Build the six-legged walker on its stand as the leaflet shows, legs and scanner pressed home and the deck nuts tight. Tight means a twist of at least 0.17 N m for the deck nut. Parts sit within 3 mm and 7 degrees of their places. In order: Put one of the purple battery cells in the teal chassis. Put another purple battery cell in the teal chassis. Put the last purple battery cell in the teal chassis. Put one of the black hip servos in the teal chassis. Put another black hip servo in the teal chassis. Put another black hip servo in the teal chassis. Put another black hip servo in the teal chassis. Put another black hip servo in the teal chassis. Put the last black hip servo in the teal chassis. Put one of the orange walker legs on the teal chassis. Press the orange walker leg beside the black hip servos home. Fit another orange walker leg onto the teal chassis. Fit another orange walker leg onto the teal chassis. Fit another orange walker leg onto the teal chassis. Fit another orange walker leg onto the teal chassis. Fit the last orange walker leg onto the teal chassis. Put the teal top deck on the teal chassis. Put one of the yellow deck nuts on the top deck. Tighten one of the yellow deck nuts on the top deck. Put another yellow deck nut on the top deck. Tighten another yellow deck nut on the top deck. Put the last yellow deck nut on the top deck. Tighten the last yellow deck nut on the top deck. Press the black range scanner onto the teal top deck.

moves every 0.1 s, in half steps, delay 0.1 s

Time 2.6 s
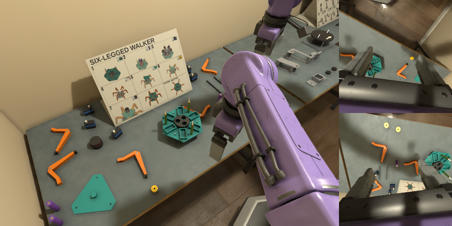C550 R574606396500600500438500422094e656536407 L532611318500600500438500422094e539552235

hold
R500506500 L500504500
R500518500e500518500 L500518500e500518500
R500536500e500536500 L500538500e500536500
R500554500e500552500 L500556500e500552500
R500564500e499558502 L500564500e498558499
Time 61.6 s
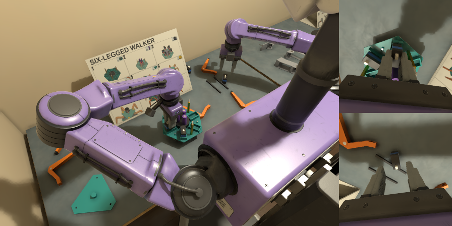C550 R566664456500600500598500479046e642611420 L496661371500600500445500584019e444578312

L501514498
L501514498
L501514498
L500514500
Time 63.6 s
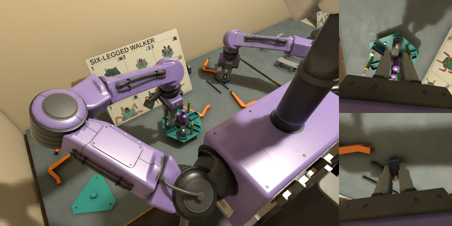C550 R566676456500600501598500479019e641614420 L496648371500600500445500584024e445573308

hold
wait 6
L499500504
hold
hold
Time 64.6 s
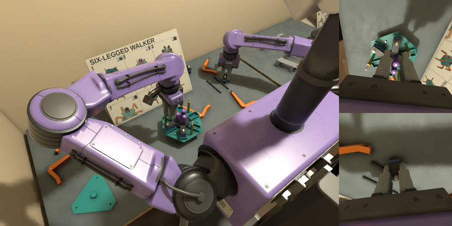C550 R566676456500600500598500479019e641614420 L496646371500600500445500584024e445571307

hold
R498472495 L477482498500502500522
R491434484500496500500e502486501 L450470493500504500500
R472406452502480501500 L406478484500508500500
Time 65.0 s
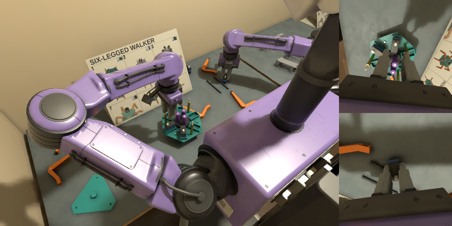C550 R566675456501600500598499479019e641614420 L494645371500600500446500584044e445571307

R453408411500460500500 L371502474500512500500e460548416
R434430379501444498500 L349526472500516500500e459566413
R425454363499436497500 L341540476500518500500e465570418
R423472358498434499500 L341546488500518500500e476562436
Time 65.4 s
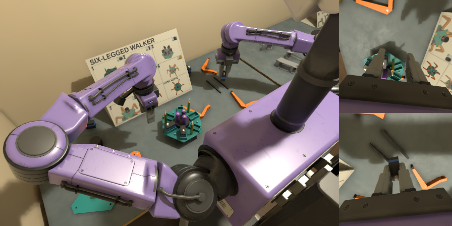C550 R558660441500600502600500503019e640610421 L472645367501600500452500588046e439578293

R423480356498432499500 L341548501499518502500e484552462
R424482354498432499500 L343548519499518502500e487544493
R424482354498432499500 L344548534499518502500
R422484354497432501500e389498520 L347548550499518502500
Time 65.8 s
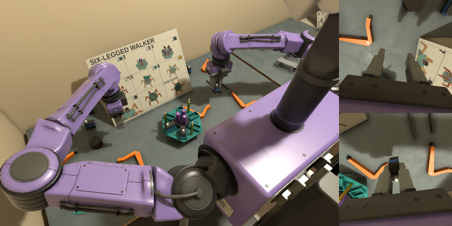C550 R544657416501600501591499542019e629610425 L445653368501600500462501593046e436587285

R422484354497434501500e378500514 L353546561501518503500
R425486353497434501500e363502503 L365542565501516503500
R426488355499434502500e358502494 L378538563503516503500e505530582
R430498367499440502500e364510482 L404532551501512503500
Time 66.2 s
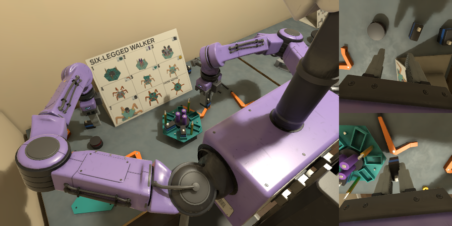C550 R531654392501600501567499574019e608609428 L420660378501600499472501596046e435592296

R441512386499452502500 L429524539501510503500
R460524422497470501500 L460510524
R479534457
R493526483
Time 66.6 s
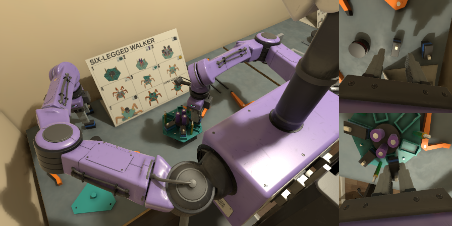C550 R521657373500600501546499589019e588611425 L408665384501600499477501597046e437596307

R499514496
hold
hold
hold
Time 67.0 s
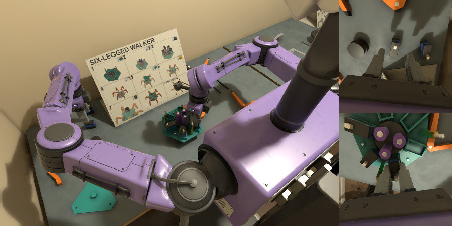C550 R521659372500600500545500589019e586614424 L408664385500600499477501597046e437596307

hold
L502500501
hold
L503500499
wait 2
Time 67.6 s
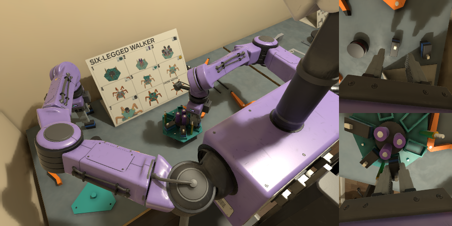C550 R521659372500600500545500589019e586614424 L408664385500600499477501597046e437596307

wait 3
R501502498
R503506499
R503512499
R503514499
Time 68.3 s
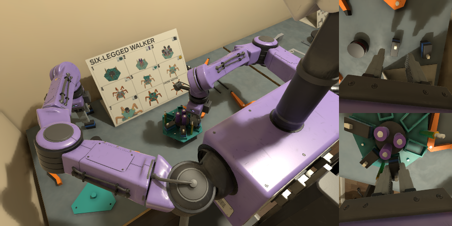C550 R521660372500600500545500589019e586614424 L408664384500600499477501597046e437596307

R501514498
R500514500
R500514500
R500514500
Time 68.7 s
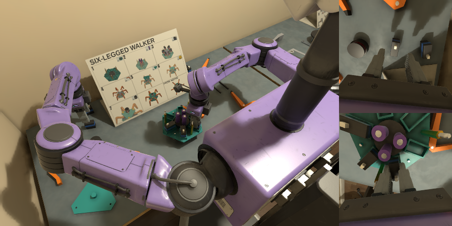C550 R521662372500600500545500589019e586616424 L409664384500600499477501597046e437596307

R500512500
R500512500e501514498
R500514500e501514498
R500518500e499518496
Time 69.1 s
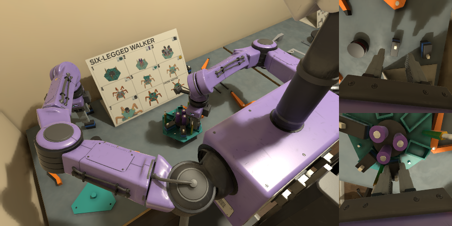C550 R521664372500600500545500589019e587617424 L409664384500600499477501597046e437596307

R500500500
hold
hold
hold
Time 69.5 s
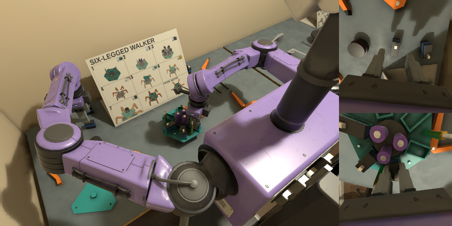C550 R521664372500600500545500589019e587617424 L409664384500600499477501597046e437596307

hold
hold
R500500500500500500510 L503532499
R500496500500500500505 L503560497500498500500
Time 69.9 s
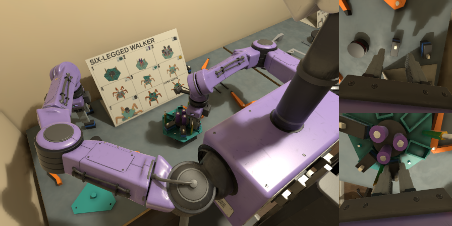C550 R521664372500600500545500589019e587617424 L409664384500600499477501597046e437596307

R500468500 L503578497
R498436499 L501568498500498500463
R498408499e490428503 L501542498
R501402498e491424501 L501520498e500510500
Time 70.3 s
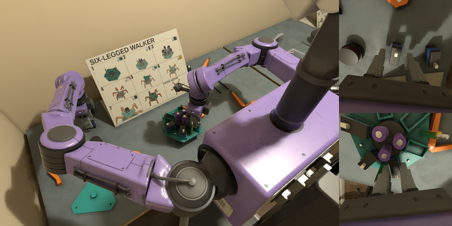C550 R521659372500600500545500589024e586614424 L409675384500600499476501597028e437600308

R500430500e496448501 Le499512497
R497464501e498472499
Re498494499
hold
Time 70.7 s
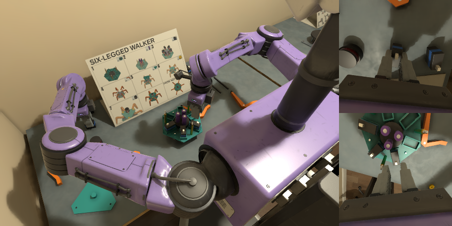C550 R521646372499600500545500589024e585604424 L409676384500600500476500597019e437601308

hold
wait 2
R497502503
hold
hold
